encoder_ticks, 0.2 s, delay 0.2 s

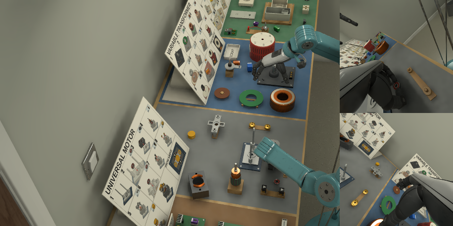R joints 9 18 -15 125 7 -91 22, 419 -209 1048, 0 0 -100, 100 0 0, 96, tips 15 -12 123, 21 106 124, 4 106 125. L joints 24 13 -48 72 58 -58 -61, 369 23 850, 0 0 -100, -4 100 0, 11, tips 18 -28 106, 17 -65 108, 6 -44 74. Torso joints 488. Base. Camera 281 1126 2280, 27 -64 -72, -95 -29 -10
2147,2249,1881,3470,2131,1009,2296,96,15,-12,123,21,106,124,4,106,125,2324,2199,1499,2869,2714,1394,1351,11,18,-28,106,17,-65,108,6,-44,74,488,0,0,2048

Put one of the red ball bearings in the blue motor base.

2147,2248,1880,3470,2131,1009,2296,96,15,-12,123,21,106,124,4,106,125,2325,2199,1499,2868,2714,1394,1350,3,17,-33,106,19,-56,108,7,-44,75,488,0,0,2048
